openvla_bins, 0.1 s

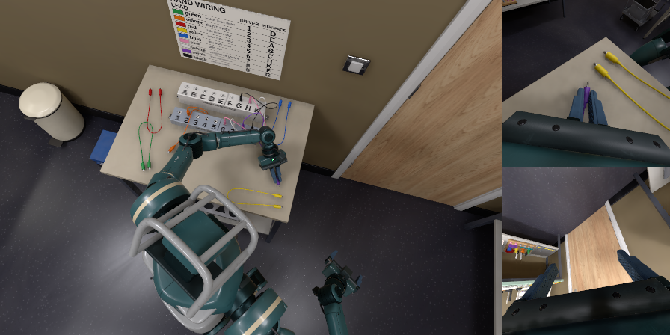R 350 360 1207, 50 -19 85, -68 -69 24, 110. L 111 51 1405, 24 87 43, -93 34 -16, 10. Base. Camera 1344, 3 -35 -93

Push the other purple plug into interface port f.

128 128 128 128 128 128 255 128 121 114 135 128 134 0 128 128 128
